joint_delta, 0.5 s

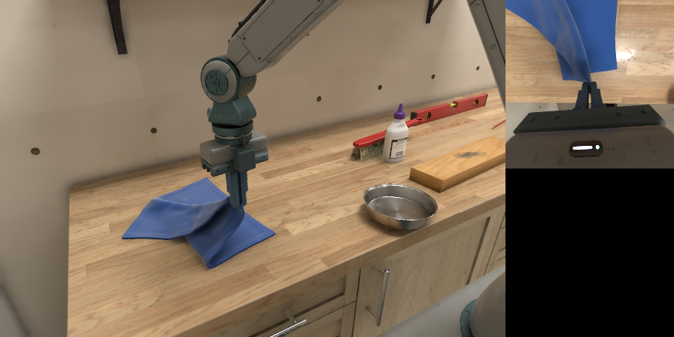R joints -15 21 18 110 -8 50 31, 458 229 116, -1 1 -100, 10 -100 -1, 4. Torso joints 556. Camera -39 426 442, 81 -38 -44, -44 -90 -5

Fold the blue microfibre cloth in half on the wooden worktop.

R539549466577472372463499
